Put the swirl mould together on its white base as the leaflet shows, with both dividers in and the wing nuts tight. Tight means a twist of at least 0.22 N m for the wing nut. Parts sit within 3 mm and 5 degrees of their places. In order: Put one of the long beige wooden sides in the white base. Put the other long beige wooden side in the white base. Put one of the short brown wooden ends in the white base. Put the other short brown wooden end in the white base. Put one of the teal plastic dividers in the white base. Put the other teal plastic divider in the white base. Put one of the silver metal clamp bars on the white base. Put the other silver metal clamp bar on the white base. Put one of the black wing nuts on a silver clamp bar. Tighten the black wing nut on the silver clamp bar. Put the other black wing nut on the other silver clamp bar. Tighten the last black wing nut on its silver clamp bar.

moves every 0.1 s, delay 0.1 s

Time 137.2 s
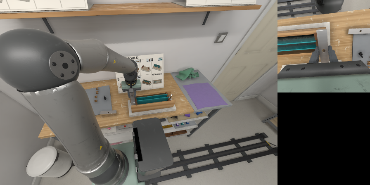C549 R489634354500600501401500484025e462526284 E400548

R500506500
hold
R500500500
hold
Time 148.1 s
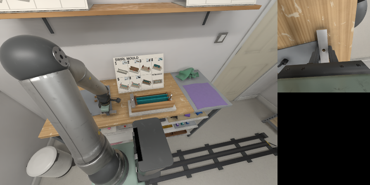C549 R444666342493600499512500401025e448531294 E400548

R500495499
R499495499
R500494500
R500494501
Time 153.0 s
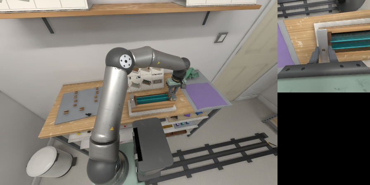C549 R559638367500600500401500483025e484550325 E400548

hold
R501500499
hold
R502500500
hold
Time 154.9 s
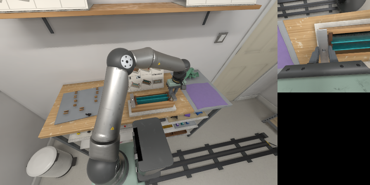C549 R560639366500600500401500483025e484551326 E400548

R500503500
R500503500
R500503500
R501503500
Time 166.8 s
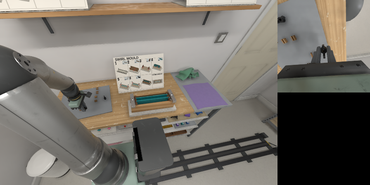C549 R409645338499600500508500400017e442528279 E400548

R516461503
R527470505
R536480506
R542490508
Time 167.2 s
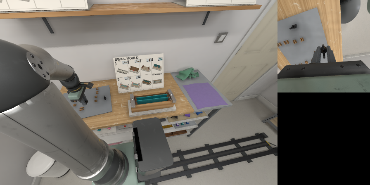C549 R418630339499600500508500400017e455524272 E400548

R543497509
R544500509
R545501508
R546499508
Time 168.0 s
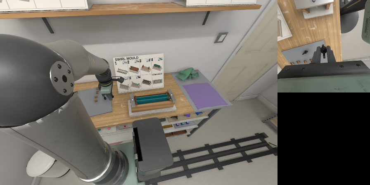C549 R458628347499600500509500400017e466523269 E400548

R546501508
R545501509
R544501509
R544501509
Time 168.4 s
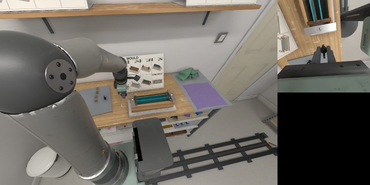C549 R479628351499600500509500400017e465524273 E400548

R545500508
R544500508
R544500508
R545501508
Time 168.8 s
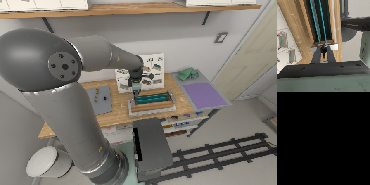C549 R496628355499600500508500400017e463525283 E400548

R546501508
R546501508
R544501508
R544500508
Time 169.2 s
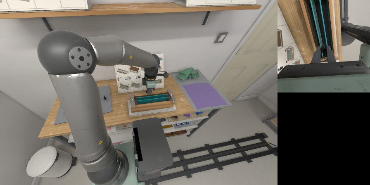C549 R519629359499600500508500400017e464530296 E400548

R545498508
R545498508
R545499507
R544499507
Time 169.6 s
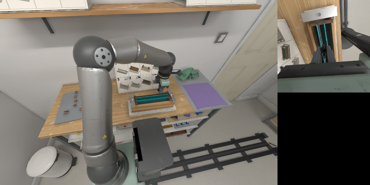C549 R539628363499600500509500400017e472536308 E400548

R540499508
R535501507
R529504505e517515516
R520509503500501500500
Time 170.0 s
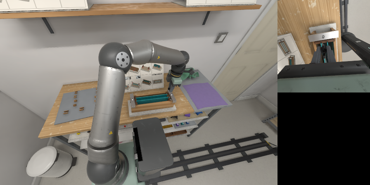C549 R556628366499600500509500400017e483543317 E400548

R511512501
R505510500
R501507500
hold
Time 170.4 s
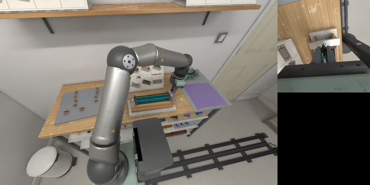C549 R560633367499600500508500400017e487547321 E400548

hold
hold
R500501500
hold
R499502499
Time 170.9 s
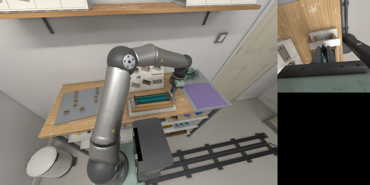C549 R560633367499600500508500400017e487548322 E400548

R499504499
R499505500
R500505499
R500505499
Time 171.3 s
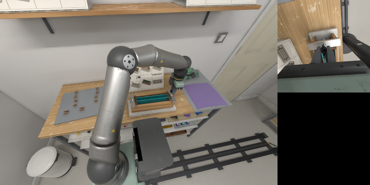C549 R560635367499600500508500400017e486548322 E400548

R500506500
R500506500
R500504500
R500502500
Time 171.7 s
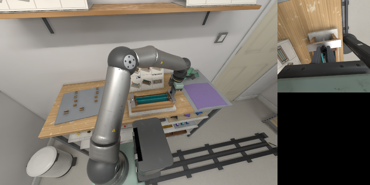C549 R560638366499600500508500400017e487548322 E400548

R500502500
hold
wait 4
R500501500
hold
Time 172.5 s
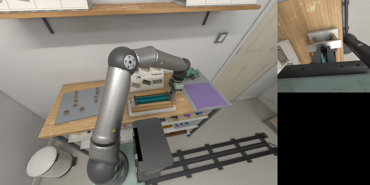C549 R560638366499600500508500400017e487549322 E400548

R500502501
hold
R500502500
hold
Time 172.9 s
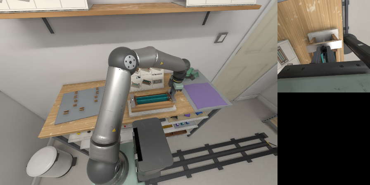C549 R560639367499600500508500400017e487549323 E400548

R499501500
hold
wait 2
R500501500
hold
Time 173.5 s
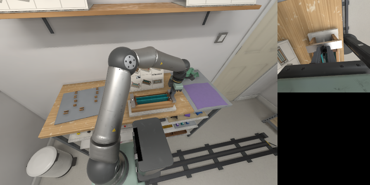C549 R560639366500600500508500400017e487549323 E400548

R500501500
R499501500
R499502500
hold
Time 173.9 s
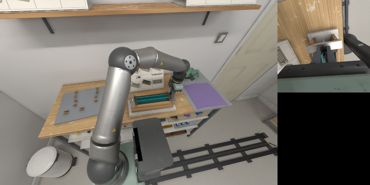C549 R560640366500600500508500400017e487549323 E400548

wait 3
R499501500
hold
R499502500
hold
R499503499
hold
R499503500500500500500
hold
hold
R499503499500511500500
R499503499500524500500
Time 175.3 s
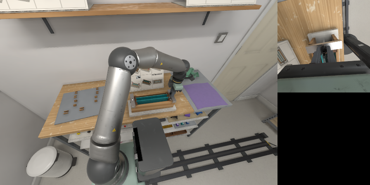C549 R560640366500600500505500400017e487549323 E400548

R499503499500534500500
R499503500500541500500e491509512
R499503500500544501500
R499503500500545501500
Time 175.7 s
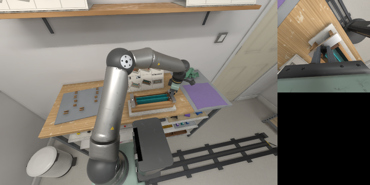C549 R560640366500600500460500408017e484551326 E400548

R499503500500545500500
R499503500500544500500e491512513
R499503500500544501500
R499503499499545501500
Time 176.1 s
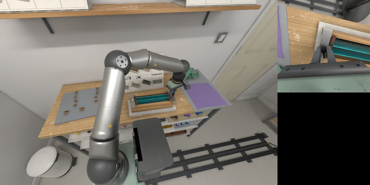C549 R560640366500600501408501461017e480555331 E400548

R499503499500545501500e492513512
R499503499500545500500
R499503499499545501500
R499503499499545501500
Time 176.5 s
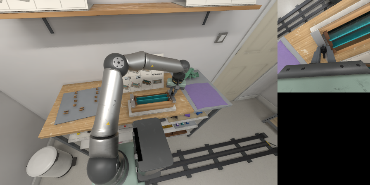C549 R560640366500600501404500529017e477560335 E400548

R499503499499544500500e493515511
R498503499500544501500
R498503499500545501500e494515510
R498503499499544501500
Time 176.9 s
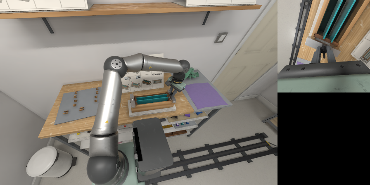C549 R559640366500600501444499583017e475565339 E400548

R498503499499537501500
R498502499500528500500
R498502500500516500500
R498502500500506501500
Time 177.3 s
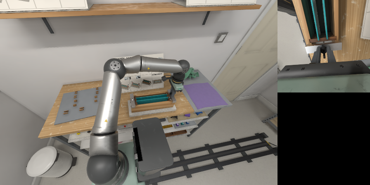C549 R560640366501600501490500599017e473570342 E400548

hold
hold
R498503499500510501500e499507504
R498503499500522501500
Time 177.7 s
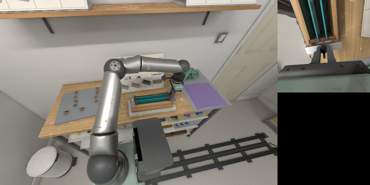C549 R560640366501600501492500600017e473570342 E400548

R498503499499532501500
R498503500499538501500
R498503500500540501500e497513507
R498503500500541501500
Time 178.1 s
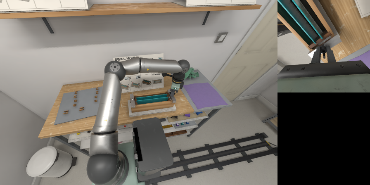C549 R560640367501600500543500590017e472574344 E400548

R498502500500541501500e498514507
R499502500500541500500
R499502500500541500500
R499502500500541501500e499512505
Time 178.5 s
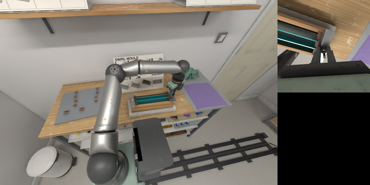C549 R560640367501600500588500547017e471580347 E400548

R499502500500542501500
R499502500500542500500
R499502500500541500500e499511504
R499502500500541501500
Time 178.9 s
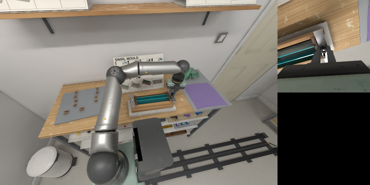C549 R560640367500600500599500486017e471584349 E400548

R499502500500541501500e500512504
R499502500500541500500
R499502500500541500500
R499502500500540501500e500510503
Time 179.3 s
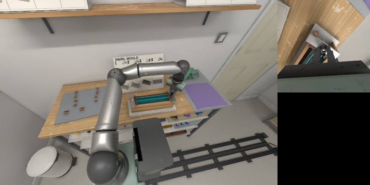C549 R560640367500600500577500436017e471588350 E400548

R499502500500535501500
R499502500500526500500
R499502500500515500500
hold
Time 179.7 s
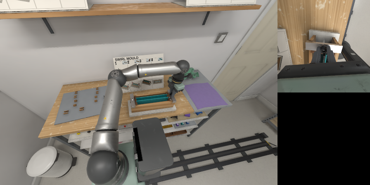C549 R560640366500600500534500406017e471591351 E400548

hold
R499502500500500501533
hold
hold
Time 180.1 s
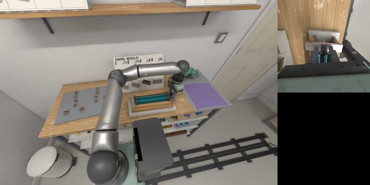C549 R560641366499600500532500405046e471591351 E400548

hold
R501500500500498500500
R501500500500488500500e500501500
R500500500500475500500
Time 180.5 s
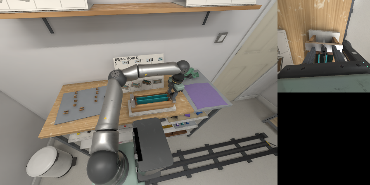C549 R560641366499600500536500407050e471591351 E400548

R500500500500462500500e499494498
R500499500500454500500
R500500500500451500500e499490497
R500500500500451500500
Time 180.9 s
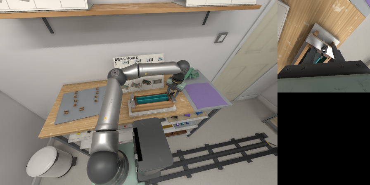C549 R560641367499600500577500436050e471588350 E400548

R500500500500451500500e499489496
R500499500500451500500
R500500500500451500500e500489495
R500500500501450500500
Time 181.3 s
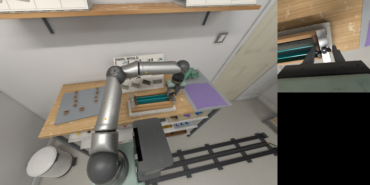C549 R559641367500600499599500516050e471583349 E400548

R500500500500450500500e501488495
R500499500500451500500
R500501500500451500500e502488494
R500500500500451500500
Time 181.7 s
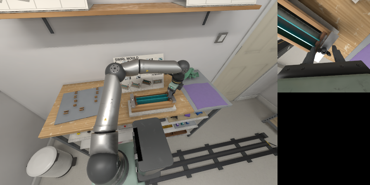C549 R559641367500600500559500580050e472578346 E400548

R500500501500451500500e501487493
R500500500500451500500
R500500500500450500500e503487493
R499499500500450500500
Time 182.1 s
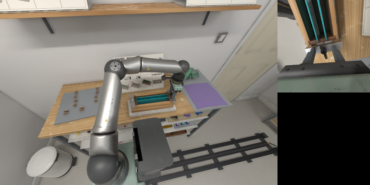C549 R559641366500600500497500600050e473571343 E400548

R500500500500451500500
R500500500500451500500e505487491
R500500500500451500500
R500500500500451500500
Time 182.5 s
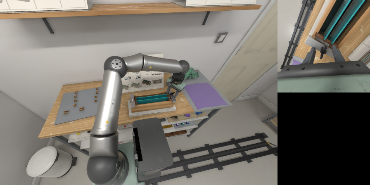C549 R559641366500600500422500562050e475565339 E400548

R501499499500451500500e506487490
R500500500500451500500
R499501500500450500500
R500499499500450500500e506488489
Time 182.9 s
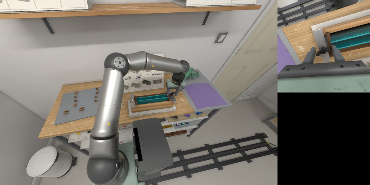C549 R559641366500600500400500491050e478559334 E400548

R500499500500451500500
R500500500500451500500
R501500499501451500500e508490488
R500500500501451500500
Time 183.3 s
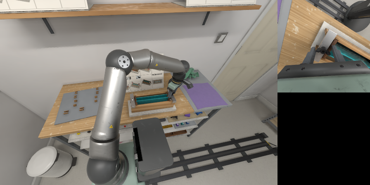C549 R560641366499600500435500424050e482554329 E400548

R499500501500451500500
R500499500500452500500
R500500500500459500500
R499500500500469500500
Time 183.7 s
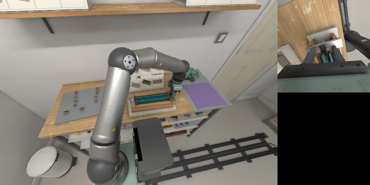C549 R560641366499600500503500400050e486550324 E400548

R499500501500483500500
R500500500
hold
R500500500501500500500
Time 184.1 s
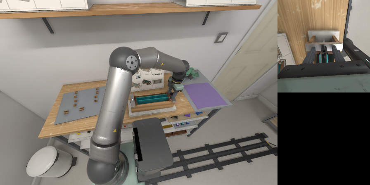C549 R559641366499600500525500403050e488548322 E400548

hold
hold
R501500500499500500484e502499498
R501501499499500500460e504498497
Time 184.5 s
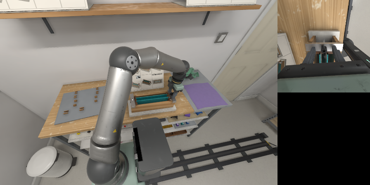C549 R560641367499600500525500403050e488548322 E400548

R501501500500500500460
R501500500500500500483
hold
R500500500501502500500
R500500500500512500500
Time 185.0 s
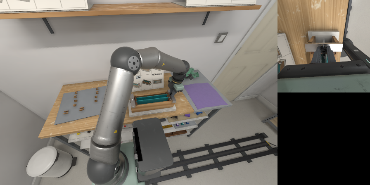C549 R560641366499600500525500403017e490548321 E400548

R501500500500523500500
R501500500500533500500
R501500500500541500500
R501500500500544500500
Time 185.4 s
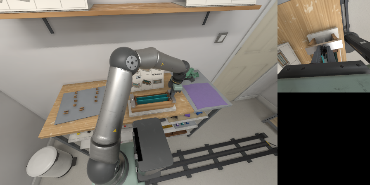C549 R560641366499600500501500400017e488549323 E400548

R501500499500544500500e490509512
R501500499500544500500
R501500499499544500500
R501500499499544500500
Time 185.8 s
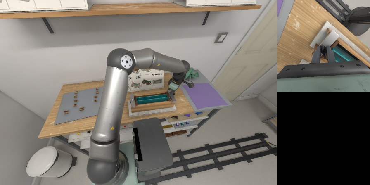C549 R560641366499600501432500427017e484552327 E400548

R500500499499544500500
R500500498499544500500e490511512
R500500498499545500500
R500500498499544500500
